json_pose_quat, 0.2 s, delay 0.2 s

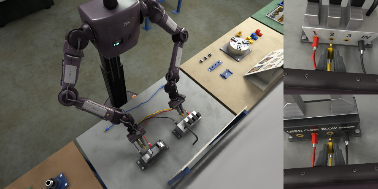R 583 -178 59, 66 5 -75, 7 -100 0, 13. L 559 181 61, 68 4 -73, 6 -100 0, 13. Base. Camera 839 -374 1209, -42 31 -85, 58 81 0
{"right": {"position": [0.583, -0.178, 0.059], "rotation": [0.013, -0.934, -0.035, -0.355], "gripper": 0.013}, "left": {"position": [0.559, 0.181, 0.061], "rotation": [0.013, -0.930, -0.029, -0.366], "gripper": 0.013}, "base": [0.000, 0.000, 0.000]}

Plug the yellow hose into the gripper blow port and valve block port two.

{"right": {"position": [0.585, -0.179, 0.055], "gripper": 0.000}, "left": {"position": [0.560, 0.181, 0.057], "rotation": [0.012, -0.930, -0.028, -0.366], "gripper": 0.000}}
